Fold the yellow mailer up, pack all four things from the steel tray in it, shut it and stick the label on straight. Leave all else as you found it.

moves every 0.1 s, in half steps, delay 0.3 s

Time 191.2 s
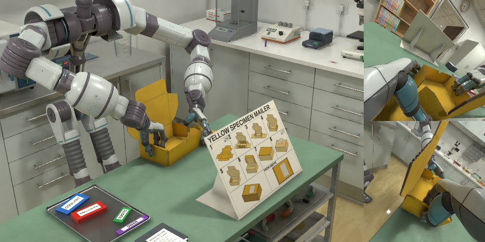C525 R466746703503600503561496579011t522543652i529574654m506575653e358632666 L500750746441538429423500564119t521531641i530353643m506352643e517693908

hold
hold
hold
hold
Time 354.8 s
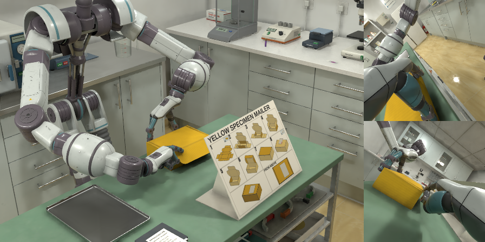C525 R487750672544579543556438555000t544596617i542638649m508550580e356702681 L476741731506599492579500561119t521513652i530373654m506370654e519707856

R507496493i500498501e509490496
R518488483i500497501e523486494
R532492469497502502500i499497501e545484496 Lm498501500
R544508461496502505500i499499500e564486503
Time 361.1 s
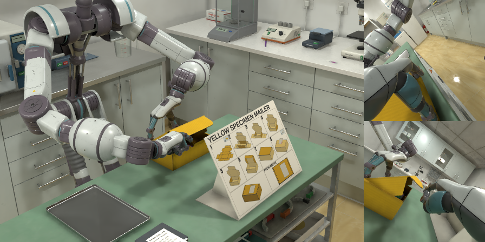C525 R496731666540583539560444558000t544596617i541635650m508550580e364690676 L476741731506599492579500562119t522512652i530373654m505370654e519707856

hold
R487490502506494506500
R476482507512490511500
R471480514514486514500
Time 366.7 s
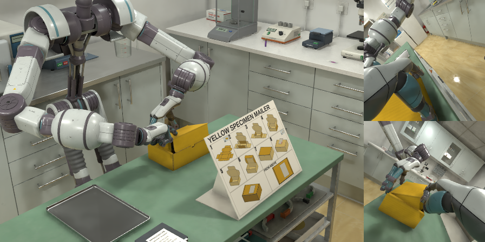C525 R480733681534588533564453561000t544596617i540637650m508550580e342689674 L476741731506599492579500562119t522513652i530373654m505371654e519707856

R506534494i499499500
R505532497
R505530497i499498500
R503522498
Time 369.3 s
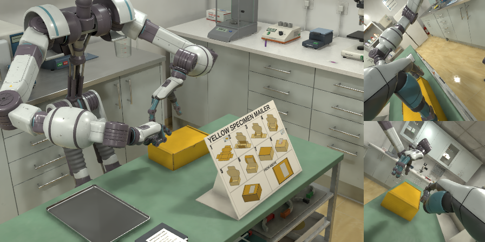C525 R473723669534588532564453561000t544596617i540635650m508550580e337683672 L481719735506599491579500562119t522513652i530373654m505371654e525698857

hold
hold
R498500501
R498500501
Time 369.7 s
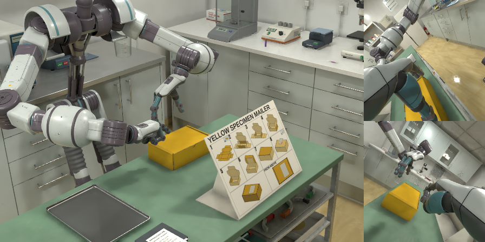C525 R473724669534588532564453561000t544596617i540636650m508550580e337683672 L481719735506599492579500562119t522513652i530373654m505371654e525698857

hold
hold
Rt500500501
Rt500492510i497499500m500500501
Rt496464531i491497502m500501504
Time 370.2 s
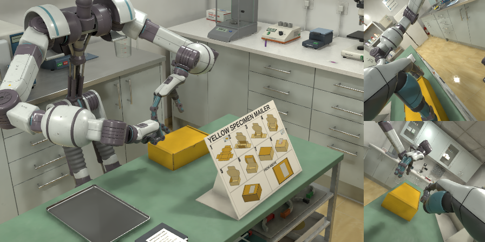C525 R473724669534588532564453561000t544596617i540636650m508550580e337683672 L481719735506599492579500562119t522513652i530373654m505371654e525698857

Rt489430537i488495502m501501507
Rt483418525i487494502m501504510
Rt483431506m501504508
Rt487457496i494498501m500503505
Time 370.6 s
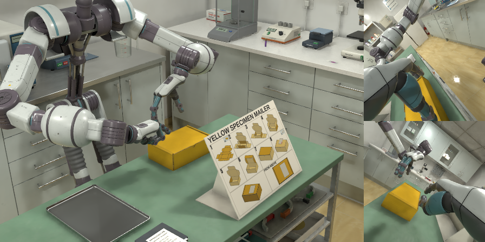C525 R473724669534588532564453561012t540560647i531634651m508550584e337683672 L481719735506599492579500562119t522513652i530373654m505371654e525698857

Rt493478495
hold
hold
Lt504497501i500496499
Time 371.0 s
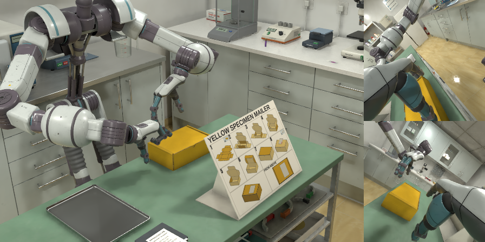C525 R473724669534588532564453561083t522489653i522630653m508554592e337683672 L481719735506599492579500562119t522513652i530373654m505371654e525698857

Lt535478503i502485494m500491499
Lt567441490i505467482m501474495
Lt567408465i506462474m501459486
Lt526395445i506469474m501454475
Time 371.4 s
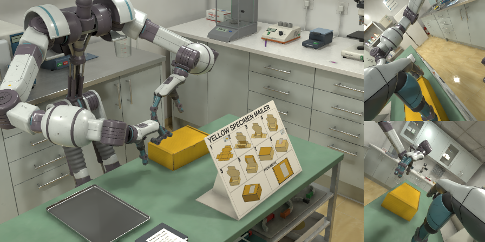C525 R473724669534588532564453561086t521486652i521629653m508554593e337683672 L481719735506599492579500562119t533507654i530367652m505368654e525698857

Lt487419452i503483483m500475485
Lt475456473m500488489
Lt486486492i501496496m500495495
Lt491500504i502506505m500520514
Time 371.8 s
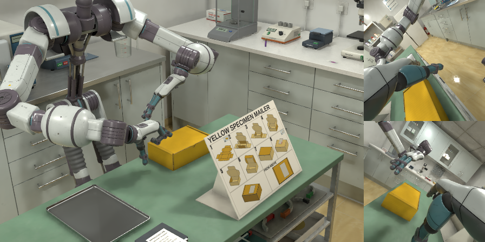C525 R473724669534588532564453561086t521486652i521629653m508554593e337683672 L481719735506599492579500562048t594391603i537329627m506317633e525698857

Lt490511514i503518515m500590523
Lt481519519i503528520m501629479
Lt474520515i502525514m501599433
Lt478515508i501515506m501541437
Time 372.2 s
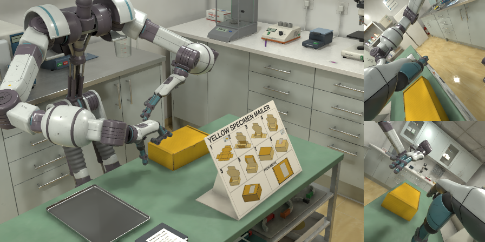C525 R473724669534588532564453561086t521486652i521629653m508554593e337683672 L481719735506599492579500562016t573380601i539338635m506351652e525698857

Lt488509503i500507502
Lt496503501m500500492
Lt499503501i500498499m500499493
R496496498504502502500t500506502i500497501 Lt500502500
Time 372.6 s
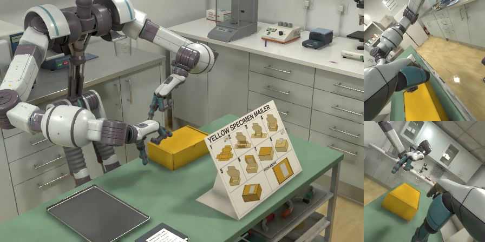C525 R473724669534588532564453561086t521486652i521629653m508554593e337683672 L481719735506599492579500562000t546401617i540366651m507451587e525698857

R492490491513510508500i500496502 Lt500502500
R484482484520516516500t500508501i500493502 Lt499501500
R482480481522518519500i500491501
R481478479525518519500t500506500i500496500
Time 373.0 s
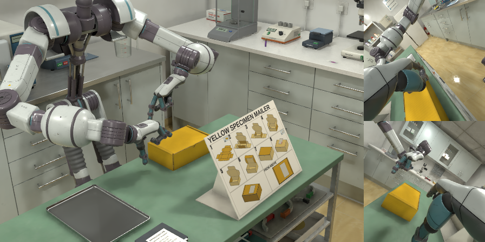C525 R472723669532588535566453558080t521490653i521627654m508554593e337682672 L481719735506599492579500562000t545404617i540364650m507450580e525698857

R482480481525518519500t500507500i500497499e488482496
R483480478525518519500t500509500i500497498e487480494
R484478477525518519500t500510500e487480494
R483482475525520519500t500510500i500495499e486486497
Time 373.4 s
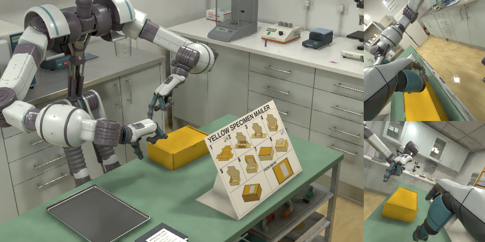C525 R468719665526585546579454541066t521499654i521616657m508554593e334680672 L481719735506599492579500562000t544404617i540364650m507450580e525698857

R483480475525520519500t500510500i500493500
R483478475525520519500t500510500i500491500
R483482475526518521500t500509500i500490500
R485482474526520521500t500509500i500490500
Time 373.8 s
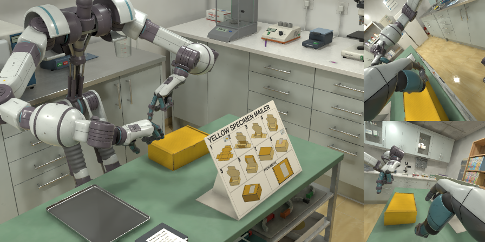C525 R465714661521579557589460522050t521511654i522608655m508554593e331676671 L481719735506599492579500562000t544404617i540364650m507450580e525697857

R486480471526520521500t500508500i500489500
R486484471526520521500t500509500i501489500
R484484469525520519500t500500499i500498500e488480496
R484486469526520521500t501506499i501493499m500500498
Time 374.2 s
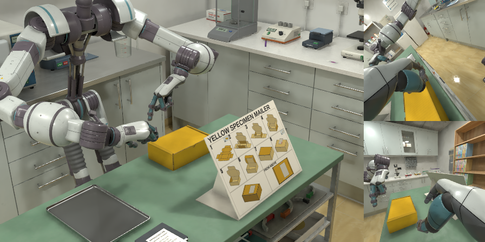C525 R461710656519571568596472503032t521522654i522595655m508554593e329674670 L481719735506599492579500562000t544404617i540364650m507450580e525698857

R483486468526522521500t500501500i500497500m500500501
R485488467526522521500t500503500i500496500m500500501
R484488465526522521500t500502500i500497500m500500501
R485490467526520521500t500510498i501490498m500500497
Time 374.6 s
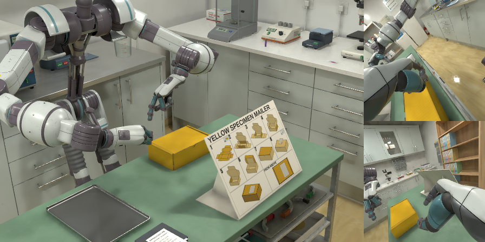C525 R458706650519560578598488485022t522528653i523587655m508554592e327670670 L481719735506599492579500562000t544404617i540364650m507450580e525698857

R484492465526520521500t500501500i499500500m500501500
R484492462526520521500i499503501m500500501
R484494462527522523500i499505501e496482498
R486496464527520523500e496482498
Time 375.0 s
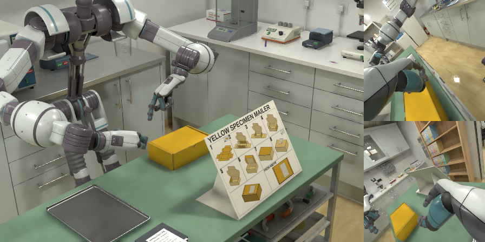C525 R455704644523548585595506470014t522534652i523581654m509554591e326668670 L481719735506599492579500562000t544404617i540364650m507450580e525698857

R483498463526520521500e496484498
R483502463526520521500
R482498459526522521500
R482502462527522523500
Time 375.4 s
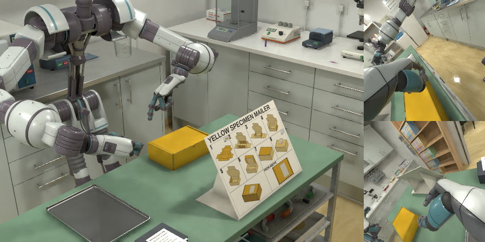C525 R452702636530535589588527460020t522530653i522586655m509554593e325665669 L481719735506599492579500562000t544404617i540364650m507450580e525698857

R482504462527522523500
R482502462526520521500e500502500
R481506460526520521500e501506502
R480512463526520521500e502502499
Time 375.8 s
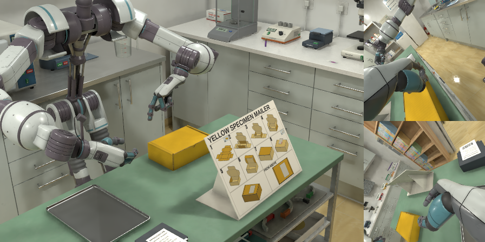C525 R449702629539522589575548455020t522530653i522586655m509554593e324664669 L481719735506599492579500562000t544404617i540364650m507450580e525698857

R479508461526520521500
R479510461526520521500
R480510463526520521500
R478514464526520521500
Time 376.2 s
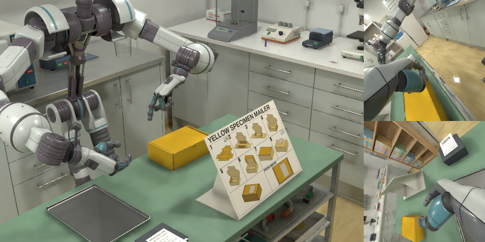C525 R445703620549512586560567456020t522530653i522586655m509554593e325664669 L481719735506599492579500562000t544404617i540364650m507450580e525698857

R478516464526520521500
R477516462525520519500
R478516464523520521500
R477518465524518522500
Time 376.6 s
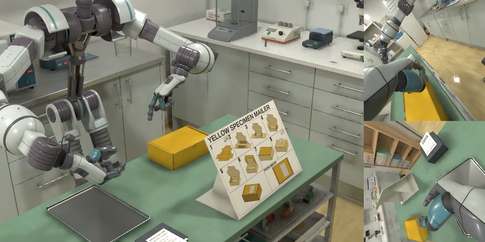C525 R441705613560504580544582463020t522530653i522586655m509554593e326663669 L481719735506599492579500562000t544404617i540364650m507450580e525698857

R477516465526518521500
R475516466525518519500
R476518468522518519500
R476518468523518521500
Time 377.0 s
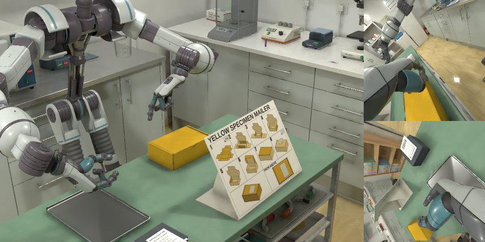C525 R437708605570500572527593474020t522530653i522586655m509554593e329663668 L481719735506599492579500562000t544404617i540364650m507450580e525698857

R474518469525518519500
R474518469522518519500
R474518472522518519500
R481514479518514517500
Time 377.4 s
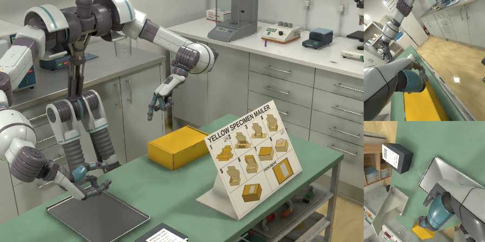C525 R432712598579499562511599488020t522530653i522586655m509554593e332663668 L481719735506599492579500562000t544404617i540364650m507450580e525698857

R489508488511508509500
R498502497
hold
hold
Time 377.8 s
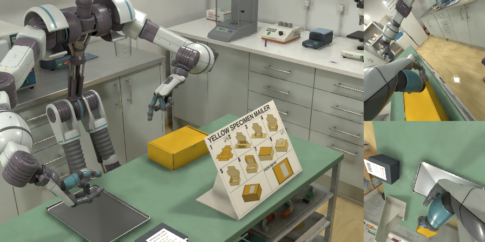C525 R428715593584500554500600500020t522530653i522586655m509554593e336664667 L481719735506599492579500562000t544404617i540364650m507450580e525698857

hold
hold
R502500499
hold
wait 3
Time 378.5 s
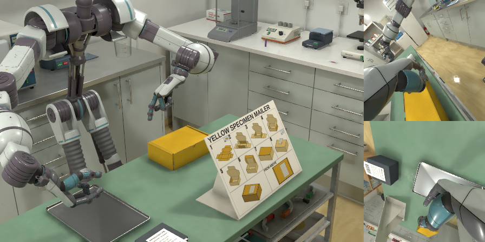C525 R429715593584500554500600500020t522530653i522586655m509554593e336664667 L481719735506599492579500562000t544404617i540364650m507450580e525698857

B500498501
B500496502
B500494503
B500492504
B499490506
B499488507
